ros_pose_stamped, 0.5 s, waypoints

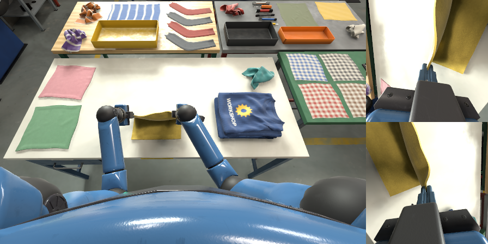R 540 22 919, 50 16 -85, 86 -4 50, 3. L 534 272 920, 50 -9 -86, -87 -3 -50, 3. Base. Head 0 62. Camera 95 0 1666, 47 0 -88, 0 -100 0
right_pose: {position: {x: 0.5399, y: 0.0216, z: 0.9186}, orientation: {x: 0.678, y: 0.682, z: 0.244, w: 0.124}}
right_gripper: {position: 0.0029}
left_pose: {position: {x: 0.5338, y: 0.2721, z: 0.9196}, orientation: {x: -0.684, y: 0.680, z: -0.217, w: 0.148}}
left_gripper: {position: 0.0029}
base: {forward: 0.0000, left: 0.0000, turn_left: 0.000}
head: {pan: 0.000, tilt: 1.078}

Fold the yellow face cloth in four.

right_pose: {position: {x: 0.4860, y: 0.0201, z: 0.8880}, orientation: {x: 0.659, y: 0.663, z: 0.305, w: 0.185}}
right_gripper: {position: 0.0002}
left_pose: {position: {x: 0.4789, y: 0.2721, z: 0.8887}, orientation: {x: -0.666, y: 0.659, z: -0.278, w: 0.212}}
left_gripper: {position: 0.0000}
base: {forward: 0.0001, left: -0.0002, turn_left: 0.000}
